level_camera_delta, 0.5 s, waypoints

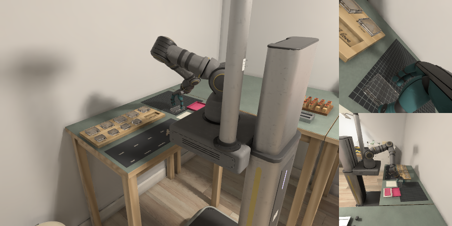R 34 549 1229, 0 100 3, -67 -2 74, 51, tips 13 7 105, 17 71 106, 3 71 105. Base. Camera 584, -1 44 90, 100 2 0

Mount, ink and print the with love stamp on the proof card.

R499515500500500500501t500500500i500500500m500500500 B500500500
